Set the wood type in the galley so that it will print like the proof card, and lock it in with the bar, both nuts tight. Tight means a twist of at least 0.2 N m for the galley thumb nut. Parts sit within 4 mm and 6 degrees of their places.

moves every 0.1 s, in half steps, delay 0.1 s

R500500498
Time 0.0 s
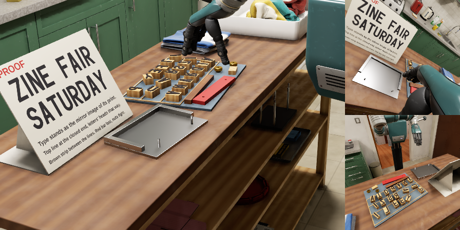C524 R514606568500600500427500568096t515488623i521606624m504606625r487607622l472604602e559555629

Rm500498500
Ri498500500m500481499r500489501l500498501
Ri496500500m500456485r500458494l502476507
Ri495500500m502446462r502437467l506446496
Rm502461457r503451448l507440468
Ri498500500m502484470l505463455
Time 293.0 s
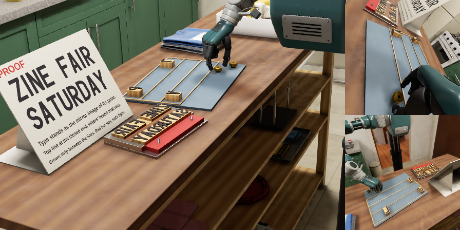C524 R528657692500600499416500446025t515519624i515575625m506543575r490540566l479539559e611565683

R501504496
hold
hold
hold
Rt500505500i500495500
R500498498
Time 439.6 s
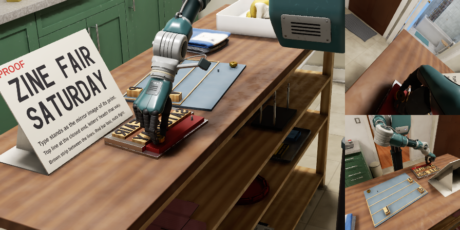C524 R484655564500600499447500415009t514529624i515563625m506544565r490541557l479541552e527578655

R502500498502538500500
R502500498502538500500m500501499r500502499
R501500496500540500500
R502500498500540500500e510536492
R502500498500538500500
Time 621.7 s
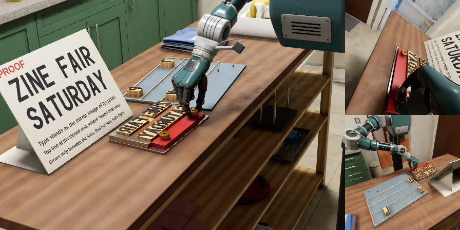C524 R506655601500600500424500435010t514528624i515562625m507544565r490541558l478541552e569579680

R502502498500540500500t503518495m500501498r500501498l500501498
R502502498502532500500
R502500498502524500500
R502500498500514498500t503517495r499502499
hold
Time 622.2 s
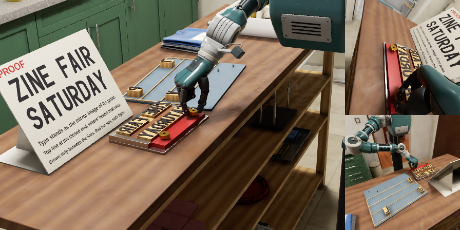C524 R506655601500600499410499456011t515528624i515563625m507545563r490542556l478542551e572587679

hold
Rt502513496i502486495
Rt501504499i501495499
R503500497502496500500t500499500i500501500r500499500
R503500497502488500500t500498500
R503500497500474500500t500498500i500501500
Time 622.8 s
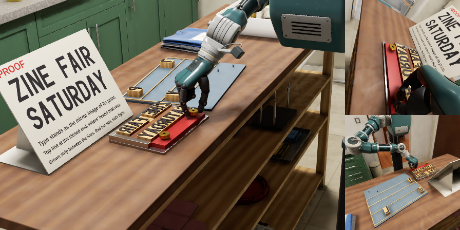C524 R506655601500600500412500453013t515527624i515565626m507545563r490542556l478542551e572587679

R500500498500464500500t500497500i500501500
R498500498500460500500t500497500i500502499e476450509
R501500496500458500500t500498500i500502499
R501498496500458500500
R500498498500458500500i500502500m500499505r500498503l500499504
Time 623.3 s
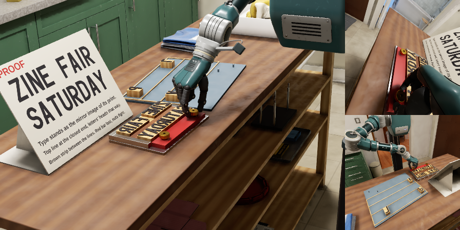C524 R506656601500600500432500427018t515524624i515568625m507545563r490542556l478542550e566576680

R500498498500458500500i500502501m500500506r500499506l500499503
R498498498500458500500m499500506r500499505l501498505
R499500496500458500500m499500506l501499502
R501500496500458498500r500501504l500500502
R503500497500458498500l500500502
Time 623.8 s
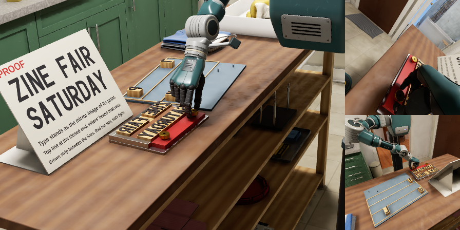C524 R506656601500600500463500407018t515524624i515571626m506543572r490541562l478540556e555564678

R501500496500458500500m500500502r500500502
R501502494500458500500r500500501l500500502
R501500494500462500500t500501501i500497500r500499502l501499502
R501500494500472500500t500502500i500496499
R501498496500484500500t501508499i501490498m500500498r500500499l501500499
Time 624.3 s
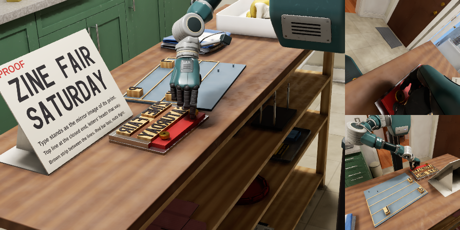C524 R505656601500600500494500400017t515524624i515568626m506543574r490540566l479539559e553569676

R502500498500492500500t500504500i500495500m500500501r500499500l500500501
R502498498500496500500t500499500m500500501l500500501
Rt500503500i500499500r500500501
R501498496500502500500t501511497i501491497m500500498r500501498l500501498
R500500498500506500500t501518495i502484494m500500497r500500497l501500497
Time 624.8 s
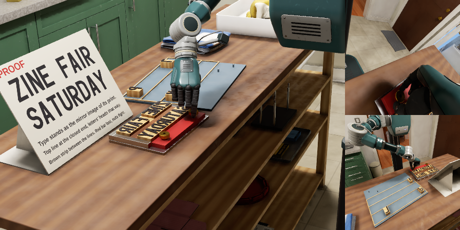C524 R506655601500600500498500400012t515527624i516563625m506543574r490540565l479539559e553570676

R502500498500512500500t502519494i503484494m500500497r500500497l501500497
R502500498500522500500t502520494i503483494m500500497r500500497l501500498
R502500498500534500500m500500497r500500497l500500498
R503498497500540500500m500500497r500500497l500500498e507472506
R503498497502542500500m500500497r500500497l500500498e509478506
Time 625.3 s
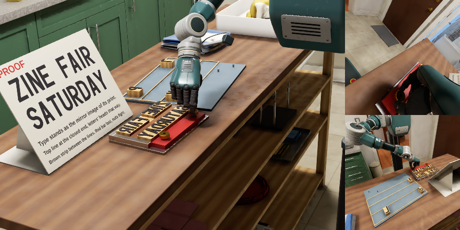C524 R506656601500600499476499403010t513528624i516563625m506543569r490540561l479539555e555567678

R500500498502542500500e517494508
R503500497500542500500t504519494m500500497r500501497l500501498
R503500497500542500500
R503500497500544500500t505519494m500500497l500501498
R503500497500544500500
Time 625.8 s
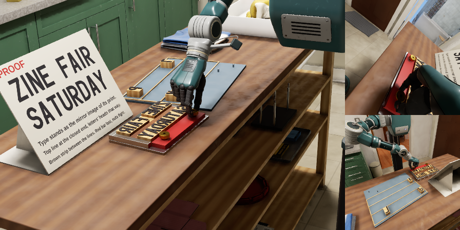C524 R506656601500600500443500418010t514529624i516563625m506543564r490541557l479540552e561569680

R503500497500544500500m500501498r500501499l500501499
R503500497500542500500
R503500497500542500500
R503500497500540498500m500501500r499502499
R503500497502538498500
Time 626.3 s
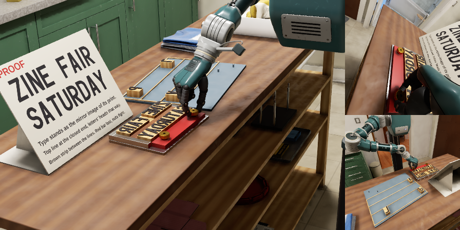C524 R506656601500600499418499443010t514529624i516563625m506545563r490542556l478541551e570582680

R503500497502530500500
R503498497500520500500
hold
hold
hold
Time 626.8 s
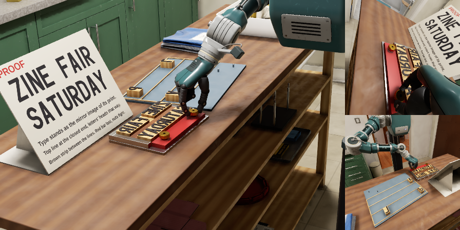C524 R506656601500600499410500456011t515529624i516564625m506545563r490543556l478542551e572587679

Rt502509498i501491498
R503500497t499500500i500499500
R503500497502496500500t500499500i500501500
R501500496502488500500t500498500i500501500
R501500496500476500500t501498500i501501500
R501500496500466498500t500497500i500502500
R500500498500460500500t500498500e476450509
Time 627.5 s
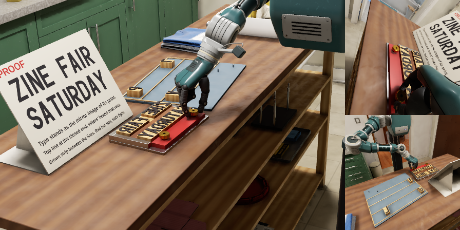C524 R506656601500600500417500444015t515526624i516567625m506545563r490543556l478542551e571583680

R500498498500458500500
R500498498500458500500i500501500m500499504r500498504l500500502
R501498496500458500500t500499500i500501500m500498507r500499504l500499503
R501500496500458500500i500502500m500498507r500498507l501498506
R498500498500460500500r500500504e463454492
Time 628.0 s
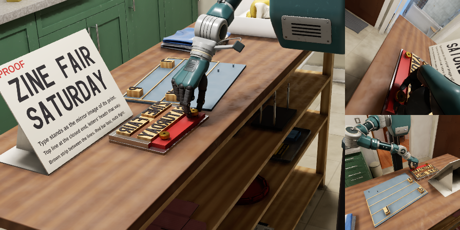C524 R506656601500600500443500418017t514524624i515569625m506543569r490541560l478540555e561569680

R498498498500460500500m500499503r500501503l500500503e475476493
R500500498500458498500m500500502r500500502l500500502
R502500498500458500500m500500502r500500502
R501500496500458500500m500501502
R501500496500458500500r500499501l500500501
